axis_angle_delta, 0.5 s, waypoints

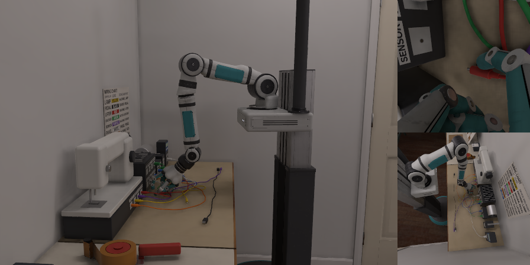R 557 36 28, 67 -12 -73, -32 84 -44, 42, tips 0 24 113, 37 -13 147, -15 -18 81, -23 31 147, -27 -9 146. Base. Camera 384 1657 561, -1 -99 -15, -100 1 0

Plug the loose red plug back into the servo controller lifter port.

position: -0.4 0.2 1.9; rotation: -0.42 0.10 0.90 5.1; gripper: 4.3; thumb: 0.0 0.4 -0.7; index: -0.1 0.1 0.0; middle: 0.3 0.1 1.2; ring: 0.0 0.0 0.0; little: 0.0 0.0 0.0
base: 0.0 0.0 0.0
